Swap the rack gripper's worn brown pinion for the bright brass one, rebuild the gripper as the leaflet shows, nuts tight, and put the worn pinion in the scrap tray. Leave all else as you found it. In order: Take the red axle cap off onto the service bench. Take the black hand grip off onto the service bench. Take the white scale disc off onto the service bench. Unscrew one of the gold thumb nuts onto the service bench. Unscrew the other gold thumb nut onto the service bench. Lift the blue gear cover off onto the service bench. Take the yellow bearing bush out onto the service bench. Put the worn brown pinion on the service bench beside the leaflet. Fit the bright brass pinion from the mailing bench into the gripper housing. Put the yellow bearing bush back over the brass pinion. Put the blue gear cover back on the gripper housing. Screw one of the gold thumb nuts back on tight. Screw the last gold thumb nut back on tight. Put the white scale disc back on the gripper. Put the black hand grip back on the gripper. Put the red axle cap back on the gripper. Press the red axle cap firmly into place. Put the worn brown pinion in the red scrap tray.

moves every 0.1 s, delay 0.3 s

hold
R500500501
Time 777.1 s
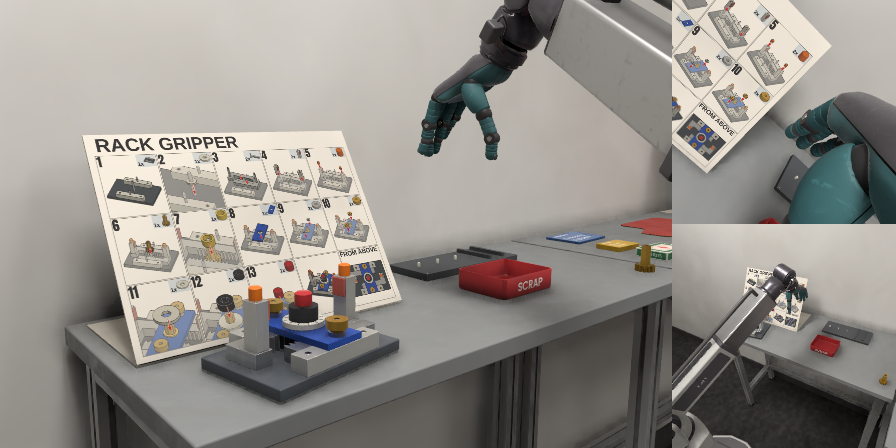C510 R541510478500600500430500571093t515490622i521603619m504605623r487605619l472601598e569472441

hold
Re499500500
R499501500e499500499
Re499500499
Re500499499
Re501498499
Re500500500
Re500499500
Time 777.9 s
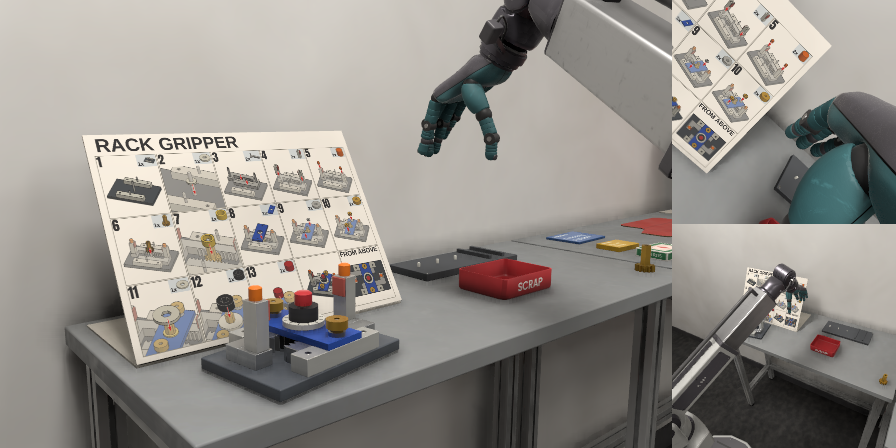C510 R541510478500600500430500572093t515490622i521603619m504605623r487605619l472601598e569472440

Re500498499
Re501497499
Re500499500
Re500498499
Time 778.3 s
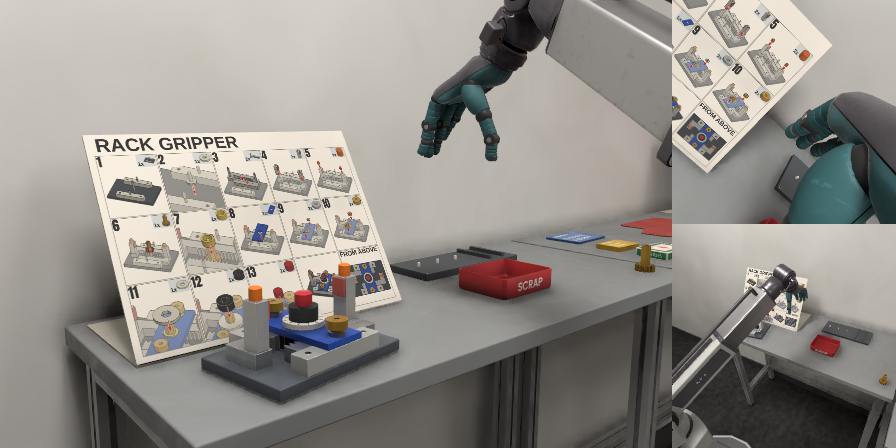C510 R541510478500600500430500571093t515490622i521603619m504605623r487605619l472601598e569471440

Re500497499
Re500498499
Re501497499
Re500497499
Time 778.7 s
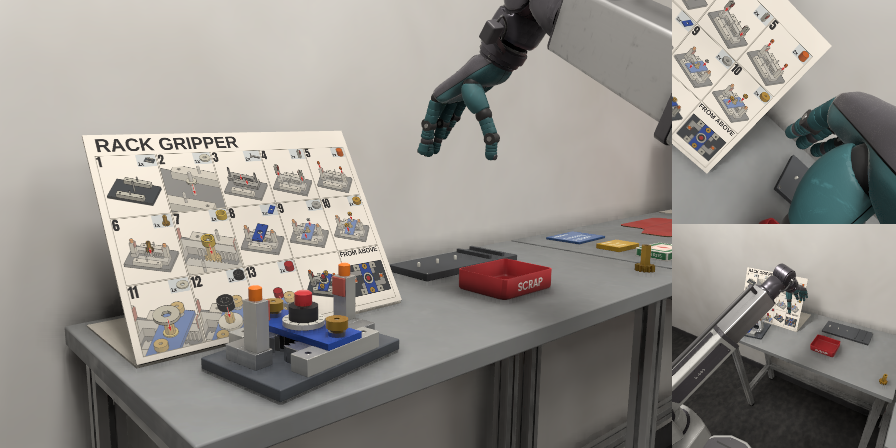C510 R541510478500600500430500571093t515490622i521603619m504605623r487605619l472601598e569470440

Re501497499
Re500497499
Re501497499
Re500497499
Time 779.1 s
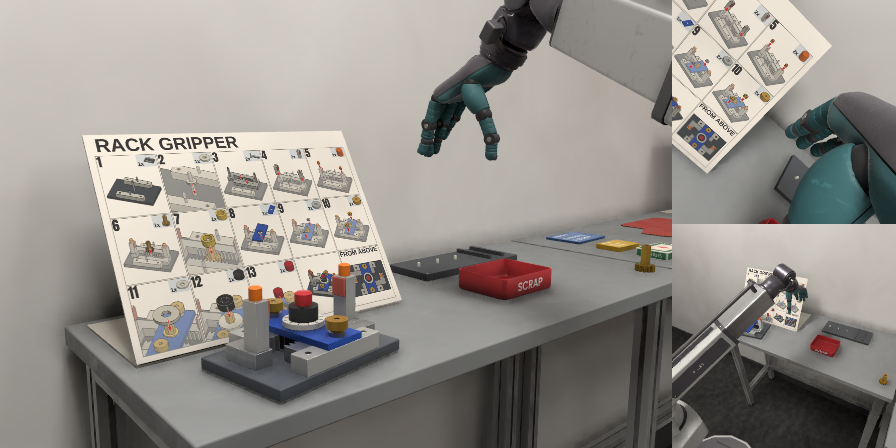C510 R541510478500600500430500571093t515490622i521603619m504605623r487605619l472601598e569469439

Re500497499
Re500497499
Re500497499
Re500497499
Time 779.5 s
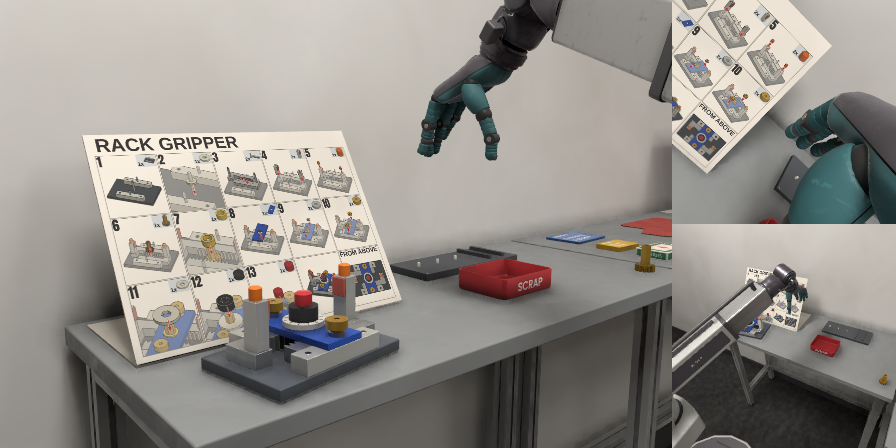C510 R541510478500600500430500571093t515490622i521603619m504605623r487605619l472602598e570468439

Re500497499
Re500497499
Re500497499
Re500496499
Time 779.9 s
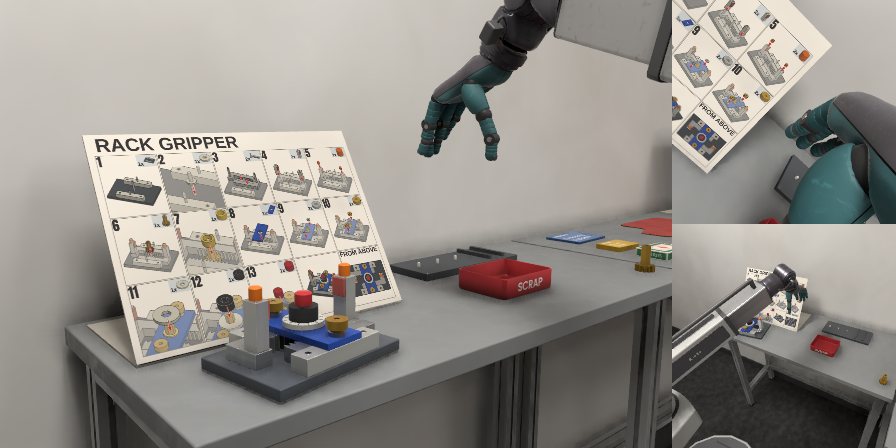C510 R541510478500600500430500571093t515490622i521603619m504605623r487605619l472601598e570467438

Re500497499
Re500496499
Re500497499
Re500496499
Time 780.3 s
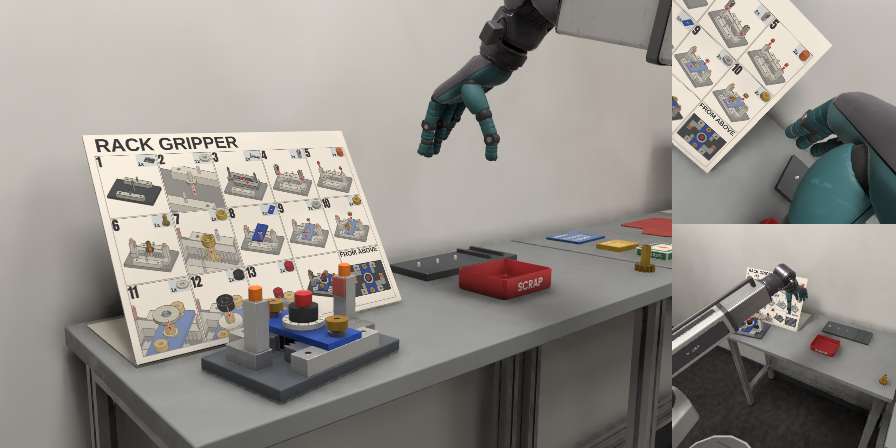C510 R541510478500600500430500571093t515490622i521603619m504605623r487605619l472601598e570465438

hold
Re501498500
R500499501
Re500497500
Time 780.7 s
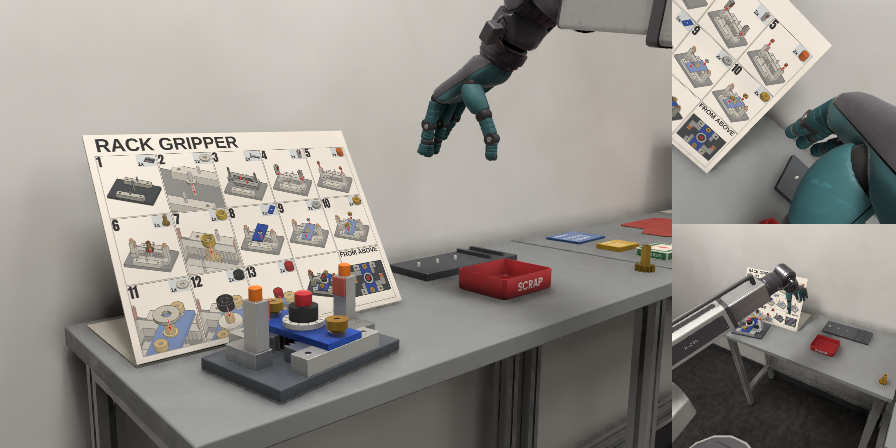C510 R541510478500600500430500571093t515490622i521603619m504605623r487605619l472602598e570464438

hold
R499499500e500498499
hold
hold
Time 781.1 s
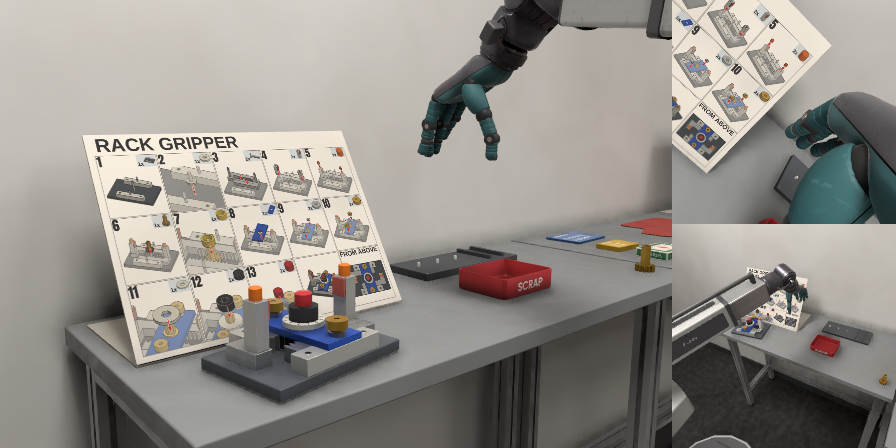C510 R541510479500600500430500571093t515490622i521603619m504605623r487605619l472602598e570463438

hold
hold
hold
Ri501500500r500493502l500498501
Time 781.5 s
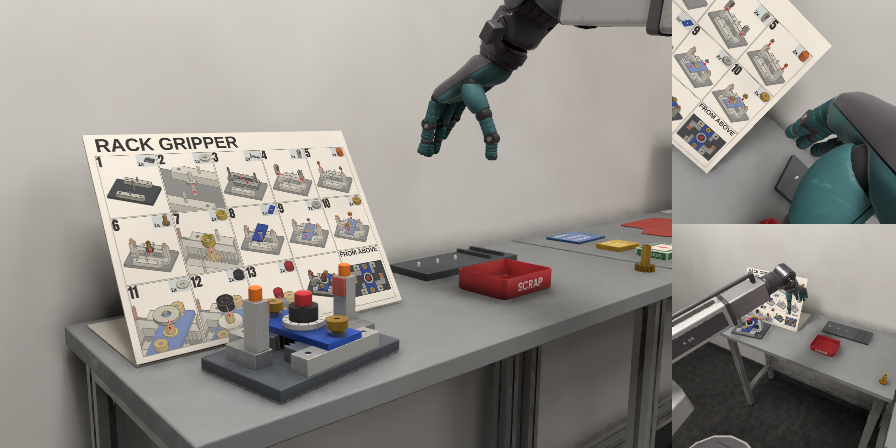C510 R541510478500600500430500571093t515490622i521603619m504605623r487605619l472602598e570463438

Ri502500500m501500500r500464501l501481507
Ri502500500m502500500r501442485l504457503
Rr503439464l509440482
Rr504462462l509452467
Rr503484472
Rl503493484
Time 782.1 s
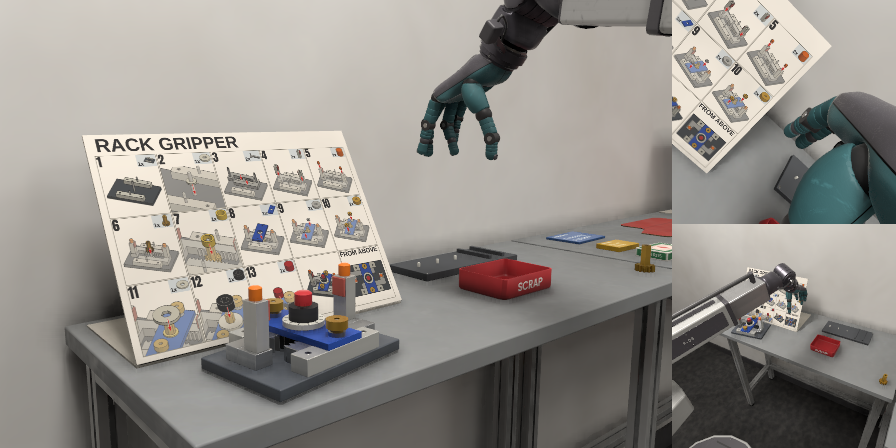C510 R541509478500600500430500571093t515490622i523603619m505605623r487558615l474570605e570463438

hold
R495502496500502500500t500504500i500497501m500496500r500499497l501499498
R488505488500505500500t500507500i500494502m500493500r500500498
R479510479500509500500t500510500i500491503m500490500
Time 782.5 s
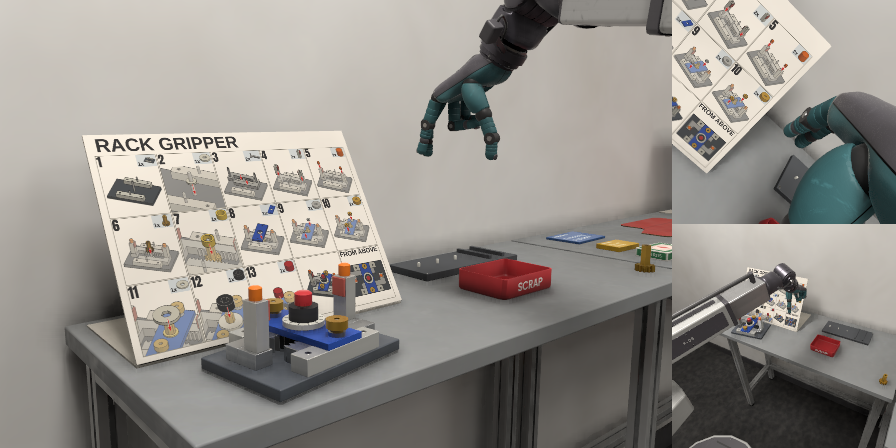C510 R541509478500600500430500571093t515490622i523603619m506605623r491532580l481533572e570463438

R470513472500513500500t500511500i500492502m500489500
R464514468500515500500t500511500i500491502m500489500
R462515466500516500500t500511500i500491501m500489500
R461516465500516500500t500510500i500490501m500489500
